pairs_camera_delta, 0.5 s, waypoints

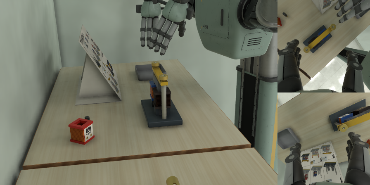R 54 -213 1339, 6 93 35, -21 36 -91, 126, tips 0 -75 145, 23 74 147, 0 74 147, -23 74 147. L 105 -177 1143, -15 76 64, 61 -44 66, 126, tips 0 76 145, 23 -74 147, 0 -74 147, -23 -74 147. Base. Camera 517, -5 -94 -34

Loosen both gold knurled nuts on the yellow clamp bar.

R: position x=+0 y=+0 z=+0 index index_x=+0 index_y=+0 index_z=+0 middle middle_x=+0 middle_y=+0 middle_z=+0 | L: position x=+45 y=+12 z=-75 rotation rx=-18.9 ry=-4.4 rz=-15.3 | base forward=+0 left=+0 turn_left=+0.0
